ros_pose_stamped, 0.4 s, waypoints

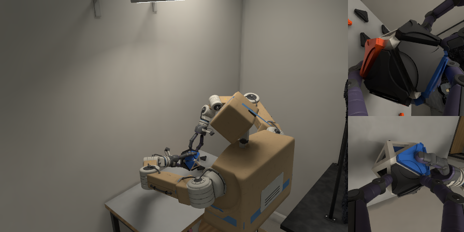R 443 -153 210, 1 56 -83, -3 83 56, 43, tips 0 -30 146, 0 30 146. L 447 -114 157, -24 -94 -25, -59 -6 80, 116, tips 0 63 148, 0 -69 147. Base. Camera -529 935 1020, 67 -64 -38, -71 -70 -5
right_pose: {position: {x: 0.4427, y: -0.1527, z: 0.2101}, orientation: {x: -0.011, y: 0.956, z: 0.294, w: 0.010}}
right_gripper: {position: 0.0431}
right_thumb: {thumb_x: 0.0000, thumb_y: -0.0296, thumb_z: 0.1457}
right_index: {index_x: 0.0000, index_y: 0.0301, index_z: 0.1465}
left_pose: {position: {x: 0.4467, y: -0.1140, z: 0.1573}, orientation: {x: 0.722, y: -0.324, z: 0.103, w: 0.603}}
left_gripper: {position: 0.1156}
left_thumb: {thumb_x: 0.0000, thumb_y: 0.0632, thumb_z: 0.1484}
left_index: {index_x: 0.0000, index_y: -0.0689, index_z: 0.1471}
base: {forward: 0.0000, left: 0.0000, turn_left: 0.000}

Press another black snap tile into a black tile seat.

right_pose: {position: {x: 0.4415, y: -0.1544, z: 0.2157}, orientation: {x: -0.011, y: 0.960, z: 0.278, w: 0.009}}
right_gripper: {position: 0.0282}
right_thumb: {thumb_x: 0.0000, thumb_y: -0.0211, thumb_z: 0.1438}
right_index: {index_x: 0.0000, index_y: 0.0161, index_z: 0.1435}
left_pose: {position: {x: 0.4465, y: -0.1163, z: 0.1614}, orientation: {x: 0.720, y: -0.326, z: 0.104, w: 0.604}}
left_gripper: {position: 0.1004}
left_thumb: {thumb_x: 0.0000, thumb_y: 0.0332, thumb_z: 0.1507}
left_index: {index_x: 0.0000, index_y: -0.0228, index_z: 0.1515}
base: {forward: 0.0001, left: 0.0000, turn_left: 0.000}
